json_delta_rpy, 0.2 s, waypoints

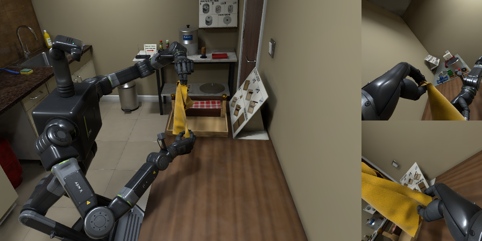R 508 9 169, 4 100 -8, 100 -4 0, 1, tips 16 41 121, 23 58 124, 6 57 123, -10 40 63, -21 39 57. L 506 56 402, 12 -66 -75, -14 73 -67, 0, tips 15 -41 123, 23 -55 124, 6 -55 125, -10 -43 56, -22 -42 51. Base. Camera 519 -928 833, -3 84 -54, 100 0 -4

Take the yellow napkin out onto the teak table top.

{"right": {"position": {"x": -1.0, "y": -11.0, "z": -0.1}, "rotation": {"roll": 0.1, "pitch": 0.0, "yaw": 0.1}, "grip": 0.00, "thumb": {"thumb_x": 0.0, "thumb_y": 1.4, "thumb_z": -0.4}, "index": {"index_x": -0.1, "index_y": -0.6, "index_z": -0.1}, "middle": {"middle_x": 0.2, "middle_y": -1.8, "middle_z": -0.7}, "ring": {"ring_x": 0.0, "ring_y": 0.0, "ring_z": -2.3}, "little": {"little_x": 0.0, "little_y": 0.0, "little_z": -2.0}}, "left": {"position": {"x": 0.0, "y": -0.1, "z": 0.0}, "thumb": {"thumb_x": 0.4, "thumb_y": -8.6, "thumb_z": -3.1}, "index": {"index_x": -0.7, "index_y": 4.3, "index_z": -1.6}, "middle": {"middle_x": 0.1, "middle_y": 5.3, "middle_z": -2.2}, "ring": {"ring_x": -0.5, "ring_y": 0.4, "ring_z": -0.6}, "little": {"little_x": 0.7, "little_y": 0.8, "little_z": 0.6}}, "base": {"forward": -0.2, "left": 0.0, "turn_left": 0.0}}
